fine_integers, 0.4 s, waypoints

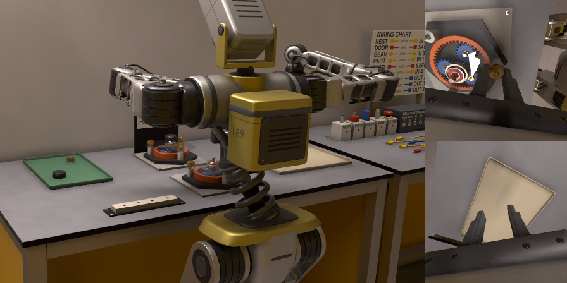R 318 -394 1022, 0 0 -100, 79 61 0, 40. L 224 -79 917, 0 0 -100, -96 27 0, 24. Base. Camera -1112 825 1409, 82 -52 -25, -53 -85 4
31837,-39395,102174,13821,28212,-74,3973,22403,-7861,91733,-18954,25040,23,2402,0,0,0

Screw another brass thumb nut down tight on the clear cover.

31857,-39371,102192,13821,28214,-74,3973,22397,-7863,91734,-18912,25052,2,3899,3,-2,0
